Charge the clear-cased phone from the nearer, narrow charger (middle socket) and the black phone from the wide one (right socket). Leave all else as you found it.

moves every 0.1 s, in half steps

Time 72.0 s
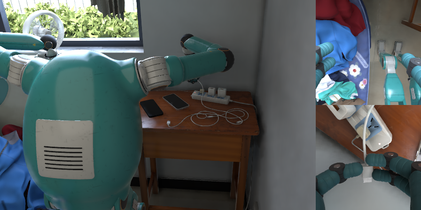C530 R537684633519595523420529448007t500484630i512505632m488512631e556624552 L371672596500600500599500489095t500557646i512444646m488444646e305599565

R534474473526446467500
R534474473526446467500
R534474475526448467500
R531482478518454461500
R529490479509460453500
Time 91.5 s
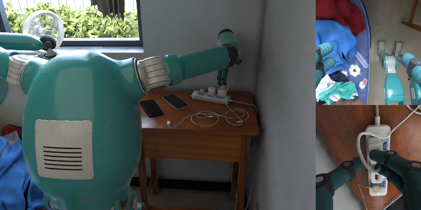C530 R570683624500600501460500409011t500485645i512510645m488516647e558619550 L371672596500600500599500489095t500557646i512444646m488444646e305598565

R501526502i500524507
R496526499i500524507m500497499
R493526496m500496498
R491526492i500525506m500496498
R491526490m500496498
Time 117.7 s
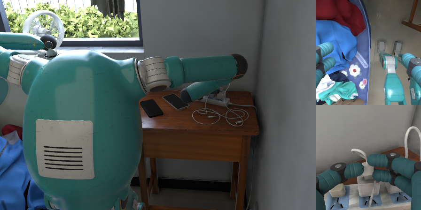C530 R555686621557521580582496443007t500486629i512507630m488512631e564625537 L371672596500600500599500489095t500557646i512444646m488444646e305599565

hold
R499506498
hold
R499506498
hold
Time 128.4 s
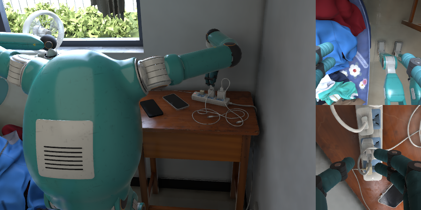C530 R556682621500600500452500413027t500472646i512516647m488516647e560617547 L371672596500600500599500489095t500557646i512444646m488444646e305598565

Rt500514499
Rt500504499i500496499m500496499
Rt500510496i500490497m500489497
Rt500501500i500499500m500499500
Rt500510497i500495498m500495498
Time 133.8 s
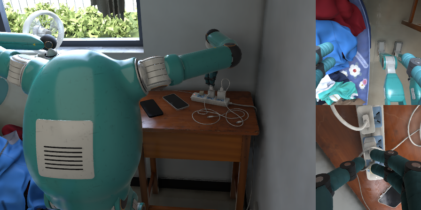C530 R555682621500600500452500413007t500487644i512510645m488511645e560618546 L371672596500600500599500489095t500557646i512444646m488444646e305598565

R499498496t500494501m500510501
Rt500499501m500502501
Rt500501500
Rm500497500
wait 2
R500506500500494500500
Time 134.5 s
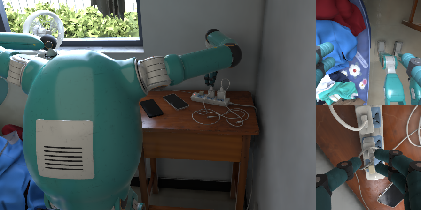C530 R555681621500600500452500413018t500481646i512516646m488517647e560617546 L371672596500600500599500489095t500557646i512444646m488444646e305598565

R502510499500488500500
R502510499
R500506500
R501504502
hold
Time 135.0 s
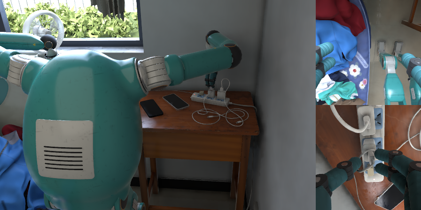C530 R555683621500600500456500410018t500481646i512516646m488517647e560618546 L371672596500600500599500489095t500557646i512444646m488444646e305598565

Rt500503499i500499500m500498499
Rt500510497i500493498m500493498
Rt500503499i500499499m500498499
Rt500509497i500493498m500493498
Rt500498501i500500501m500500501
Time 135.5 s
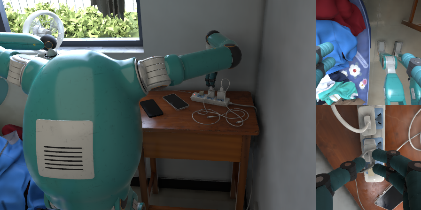C530 R555683621500600500456500410008t500488644i512513645m488513645e560618546 L371672596500600500599500489095t500557646i512444646m488444646e305598565

Rt500503499i500498500m500498500
Rt500508497i500494498m500493498
Rt500512496i500491497m500491497
Rt500513494i500489496m500489495
Rt500517490i500486494m500483492
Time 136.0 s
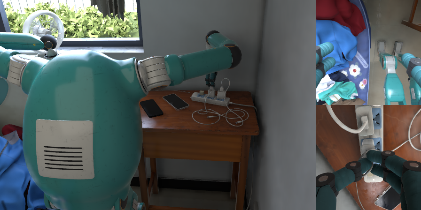C530 R555684621500600500456500410000t500496641i512505643m488509645e560618546 L371672596500600500599500489095t500557646i512444646m488444646e305598565

R500500500t500517490i500487494m500482492
Rt500517490i500488494m500482491
Ri500488494
Rm500482491
hold
Rt500517490
R500502500
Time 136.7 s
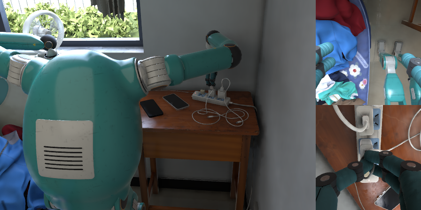C530 R555683621500600500456500410000t500498641i512503643m488508645e560618546 L371672596500600500599500489095t500557646i512444646m488444646e305598565

R500506500
R500510500i500487494
R499512498e501496502
hold
R499512496m500481491
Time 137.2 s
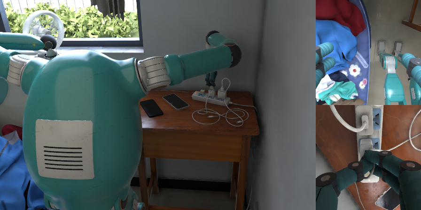C530 R556684621500600500456500410000t500498641i512502643m488508645e560617546 L371672596500600500599500489095t500557646i512444646m488444646e305599565

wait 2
R501506498
R502500499
R502494501t500509494i500494496m500489494
R502490501t500493501i500507501m500502499
R503488503t500482504i500516503m500511501
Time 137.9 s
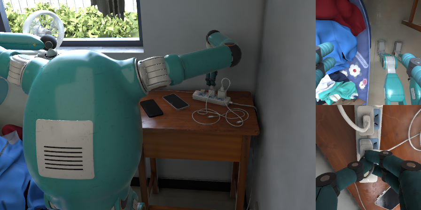C530 R556683621500600500456499410000t500498641i512503643m488508646e560617547 L371672596500600500599500489095t500557646i512444646m488444646e305599565

R504490507t500481504i500516503m500513501
R504498507t500483503
R504504507t500493501i500506501m500505501
Rt500499500
Rt500502500
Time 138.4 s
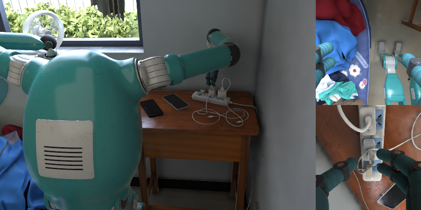C530 R557682623500600500456500410026t500477646i512519646m488520647e559617548 L371672596500600500599500489095t500557646i512444646m488444646e305598565

hold
R500500500
hold
hold
R502500506
R503502511500502500500
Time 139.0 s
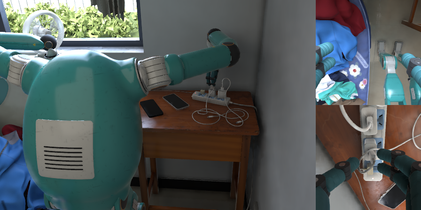C530 R557682623500600500456500410024t500479645i512520646m488520647e559617548 L371672596500600500599500489095t500557646i512444646m488444646e305599565

R503506511
R502508508
R501506504
R501504502
R501506502
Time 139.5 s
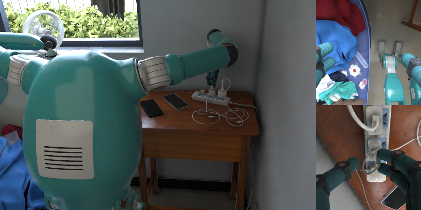C530 R558683625500600500455500410024t500479645i512520646m488520647e558618550 L371672596500600500599500489095t500557646i512444646m488444646e305598565

R501510502
R501512502
R502514501
R502514499
hold
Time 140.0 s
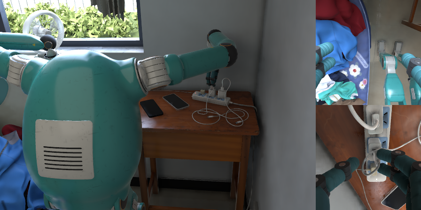C530 R557684625499600500455500410024t500479645i512519646m488520646e557619551 L371672596500600500599500489095t500557646i512444646m488444646e305599565

Ri500501501
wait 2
R504512501i500502501
R507514502
R507516502
R507516502
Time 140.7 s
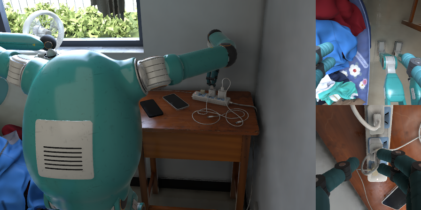C530 R558684626499600500455500411024t500479645i512520646m488519646e557619551 L371672596500600500599500489095t500557646i512444646m488444646e305599565

R506518500
R506520498i500502501m500502502
R503522497
R504524499i500501501m500503503
R504518501i500499500m500502502
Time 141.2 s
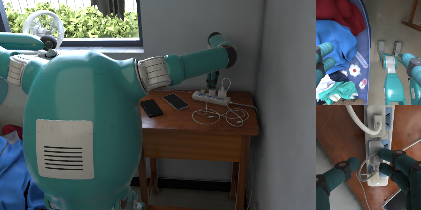C530 R558688626499600500455499411026t500479645i512522647m488522648e557621551 L371672597500600500599500489095t500557646i512444646m488444646e305599565

R502502499
Ri500498499
Rm500498499
Rm500498499
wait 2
Rt500493503i500508503m500506502
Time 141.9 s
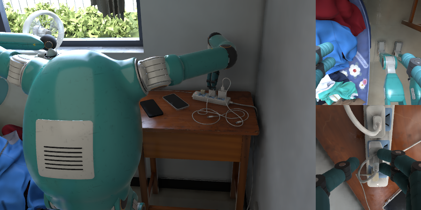C530 R558687625500600500455500411025t500478646i512520647m488522648e557621551 L371672596500600500599500489095t500557646i512444646m488444646e305598565

Rt500478505i500524505m500524504
Rt500461503i500538503m500537502
Rt500458498i500545497m500544497
Rt500470496i500533495m500532495
Rt500483496
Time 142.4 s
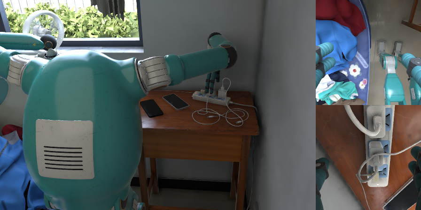C530 R558687626500600500455500411117t500433648i512568649m488567649e557621551 L371672596500600500599500489095t500557646i512444646m488444646e305598565

Rt500490497
hold
Rt500498499
R500500500t500505500i500496500m500496500
R500490500505502496500t500513500i500488500m500488500
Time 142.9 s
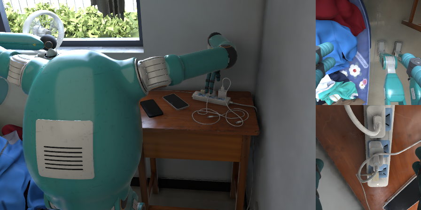C530 R558687626500600500455500411126t500426646i512573647m488573647e557621551 L371672596500600500599500489095t500557646i512444646m488444646e305599565

R499478498511502495500t500512500
R499474496513502494500t500510499i500490499m500490499
R496476495515502493500t500507500i500490500m500490500
R496482495514502492500t500506500i500489500m500489500
R498490494513502494500t500505500i500488500m500488500
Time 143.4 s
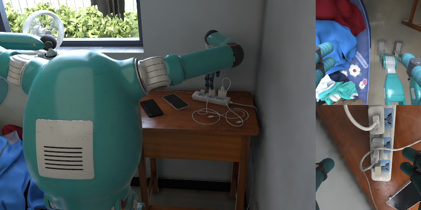C530 R558681625507599513454515412093t500443646i512553647m488553647e562616544 L371672596500600500599500489095t500557646i512444646m488444646e305598565

R499496498t500506500i500489500m500489499
Rt500507500i500489494m500488494
R498502501500500500500t500508500i500489489m500488488
Rt500509499i500488485m500488486
R500504500t500509495i500489489m500489490
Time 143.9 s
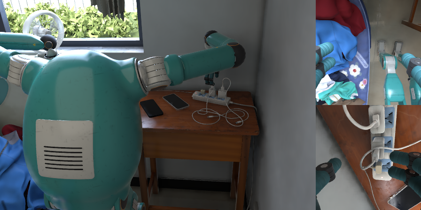C530 R558681625508598516454518413062t500454645i512533634m488533634e562616542 L371672596500600500599500489095t500557646i512444646m488444646e305599565

R502506499t500509491i500489494m500490495
R500508500t500509488i500490498m500490498
R500508500t500511488i500494499m500494499
Rt500510493i500495500m500496500
Rt500508496m500498500
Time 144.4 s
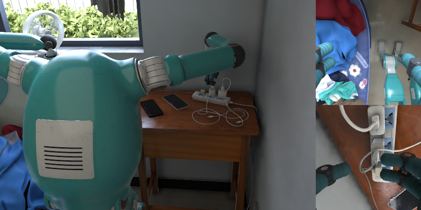C530 R558683625508598515454517413037t500469630i512523631m488523631e562616542 L371672596500600500599500489095t500557646i512444646m488444646e305599565

Rt500506499
Rt500505500
R500502500t500504500
R501508502t500503500
R501512504t500501499i500498499m500498499
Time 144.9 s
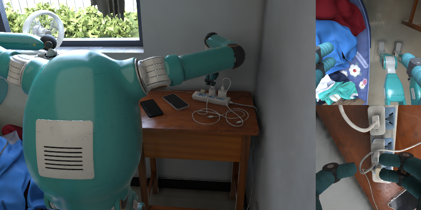C530 R558684625508598516454517413027t500477629i512521631m488521631e562617542 L371672596500600500599500489095t500557646i512444646m488444646e305599565

R502512508t500501500i500500499m500499500
R503510511i500501500
R506506513i500501500m500501500
R508502512
R508500514
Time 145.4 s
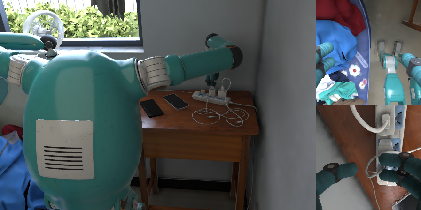C530 R559686628508598515454517413027t500477629i512521630m488521631e561619545 L371672596500600500599500489095t500557646i512444646m488444646e305599565

R507500515
R505502509m500499500
hold
hold
hold
R501500502m500499500
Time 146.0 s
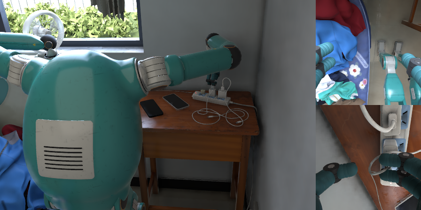C530 R560686630508598516454517413027t500477629i512521630m488522631e560619546 L371672596500600500599500489095t500557646i512444646m488444646e305599565

R504502505
R504504505
R501506502
R498506499m500499500
R497504497
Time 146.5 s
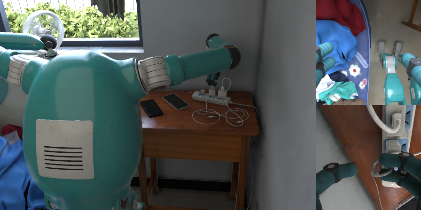C530 R560687630508598516454517413026t500477629i512521630m488521631e560620547 L371672596500600500599500489095t500557646i512444646m488444646e305599565

R499504496
R499506496i500500501
R499506496
R499506496
Ri500502502
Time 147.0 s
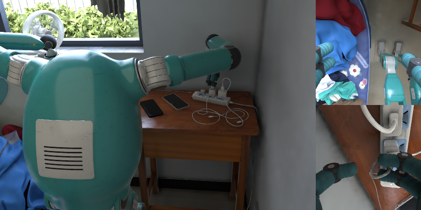C530 R560687630508598516454518413025t500477629i512519630m488519630e560620546 L371672596500600500599500489095t500557646i512444646m488444646e305599565

Ri500503502m500502501
Rm500503501
hold
Ri500504502
Rm500503502
R499508498m500504502
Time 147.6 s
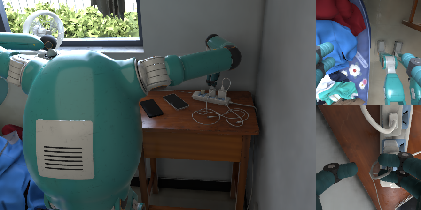C530 R560687629508598516454517413025t500478629i512520630m488520630e560620546 L371672596500600500599500489095t500557646i512444646m488444646e305599565

R501512498i500504502
R501514498
R501516496
R501518496i500505503
R501520496m500505503
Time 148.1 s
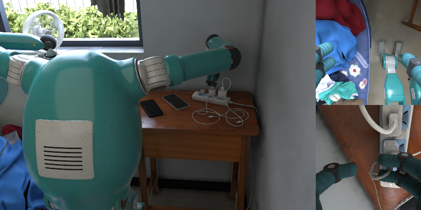C530 R560687629508598516454517413025t500478629i512520629m488519629e560620546 L371672596500600500599500489095t500557646i512444646m488444646e305599565

hold
Ri500506504m500506504
hold
Ri500507504m500507504
Rm500507505
R501520496i500507505
R500522494m500508505
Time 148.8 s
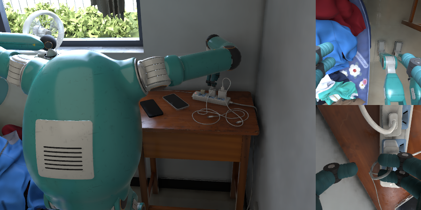C530 R560687629507598516454517413025t500478629i512520630m488519629e560620546 L371672596500600500599500489095t500557646i512444646m488444646e305599565

R502524493i500508505m500508505
R502526493
R502528493m500509505
R503530495i500509505
Rm500510506
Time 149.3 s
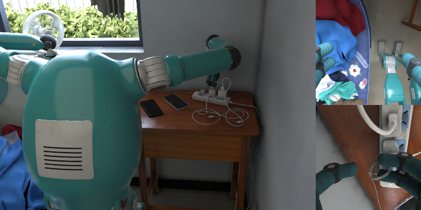C530 R560687629507598516453517413025t500478629i512519630m488519629e560620546 L371672596500600500599500489095t500557646i512444646m488444646e305599565

R501532496
R499532496i500510505m500511506
R498530494
R496528495
R496528493i500510505m500512507
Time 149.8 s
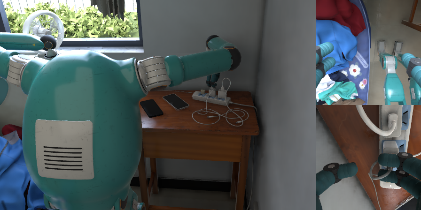C530 R560688629507599516453517413025t500478629i512520630m488519630e560621546 L371672596500600500599500489095t500557646i512444646m488444646e305599565

R498528492i500511505
R500528492
R502528491m500513507
R502528493i500511505
R503528495m500513507
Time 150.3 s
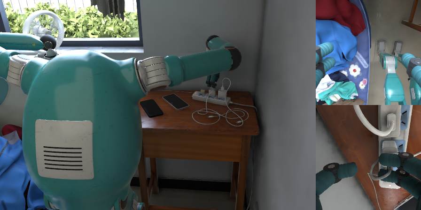C530 R560688629507598516454517413026t500478629i512521631m488520630e560621546 L371672596500600500599500489095t500557646i512444646m488444646e305599565

R503528495m500513507
hold
R500528494
Rm500513506
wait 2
R500530494i500509504
R501530496
R503530495
R504530493i500508504
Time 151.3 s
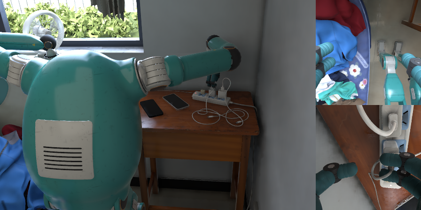C530 R560688629507599516453517413027t500477629i512522631m488521631e560621546 L371672596500600500599500489095t500557646i512444646m488444646e305599565

R502532491
R501532489
R499532490
Ri500507503
R498532492m500513507
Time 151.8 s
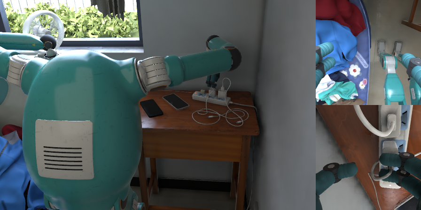C530 R560688629507598516453517413027t500477629i512522631m488521630e560621546 L371672596500600500599500489095t500557646i512444646m488444646e305599565

R498534494
R499534496
R499534498i500507504
R501534498
R503534495
Ri500506504
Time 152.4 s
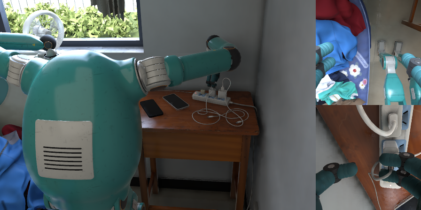C530 R560688629507599516454517413027t500477629i512522631m488521630e560621546 L371672596500600500599500489095t500557646i512444646m488444646e305599565

R504534493
R503534491
Re503502495
R500536492i500506503
R497536490
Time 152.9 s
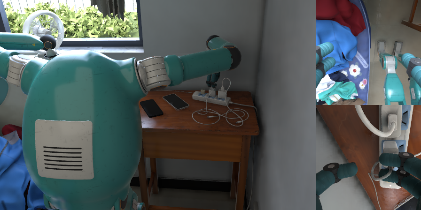C530 R560688629507598516453517413026t500477629i512521631m488520630e560620546 L371672596500600500599500489095t500557646i512444646m488444646e305598565

R498536492
R498534494m500515508
R499534496
R499534498
R501534496
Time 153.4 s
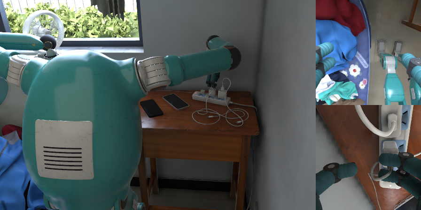C530 R560688629507599516453517413026t500478629i512521631m488520630e560620546 L371672596500600500599500489095t500557646i512444646m488444646e305598565

Rm500515508
hold
R500534494m500516508
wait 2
R501526496
R501516498
R499506498
R498500499
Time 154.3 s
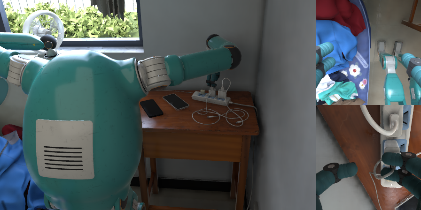C530 R560687629507599515454517413030t500478629i512525633m488524633e560620546 L371672596500600500599500489095t500557646i512444646m488444646e305599565

R496500493i500501500
R494500487i500496498m500508503
R492498481i500495497m500503500
R490494480i500495497m500499499
R490486482i500497498m500496498
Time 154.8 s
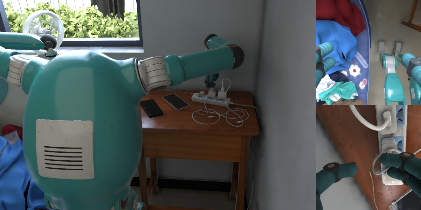C530 R558685625508598516454518413032t500477629i512522631m488532637e562618543 L371672596500600500599500489095t500557646i512444646m488444646e305598565

R492480488m500490495
R496486493m500490495
Rm500492496
hold
hold
hold
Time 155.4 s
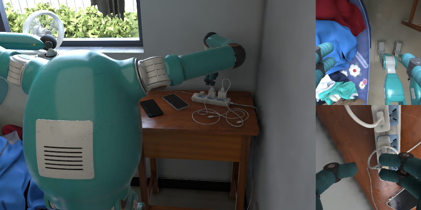C530 R557683624508598516454518413026t500478629i512521630m488521631e563616541 L371672596500600500599500489095t500557646i512444646m488444646e305598565

hold
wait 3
R499474496
R495446491
R489442476496498501500
R480456456490494503500t500502500i500498500m500497499
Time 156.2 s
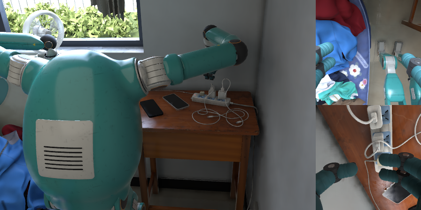C530 R555672620507599514455516412026t500478629i512521630m488521631e564612539 L371672596500600500599500489095t500557646i512444646m488444646e305598565

R471468433485490507500t500500499i500499500m500498499
R464478417482488510500t500504498i500496499m500495498
R460486408482490510500t500500499i500499500m500499500
R455492405485492507500t500504499i500496499m500496499
R454500403t500500501i500500501m500501501
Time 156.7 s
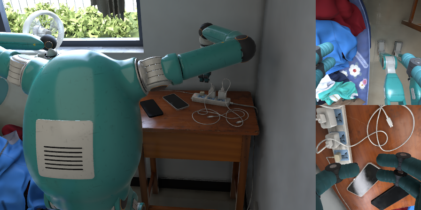C530 R546668599501600502462502408020t500480628i512518630m488517630e567604526 L371672596500600500599500489095t500557646i512444646m488444646e305598565

R456504403t500502500i500498500m500499500
R455506401t500499501i500501501m500502501
R458506408
R472504444
R490502482i500501500
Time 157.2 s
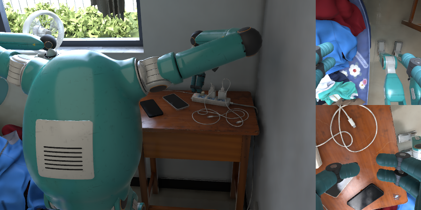C530 R535668575501600501462501407021t500480629i512518631m488518631e567592510 L371672596500600500599500489095t500557646i512444646m488444646e305598565

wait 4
R500500500
hold
hold
hold
R502500506502500499500
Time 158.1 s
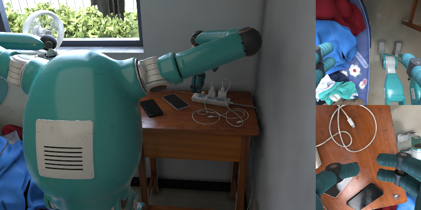C530 R535669575500600500462500407021t500480629i512518630m488518631e567592510 L371672596500600500599500489095t500557646i512444646m488444646e305598565

R504504513506502498500
R504506522510502499500
R507508529515504500500
R507508538518504499500
R510508545524504497500
